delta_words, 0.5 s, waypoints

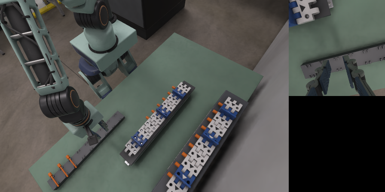R -223 590 157, 0 100 0, -66 0 -75, 30. Base. Camera 708, -7 88 47, 100 8 0

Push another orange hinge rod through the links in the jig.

R left 170 down 32 near 80 tipaway 0 B500500500
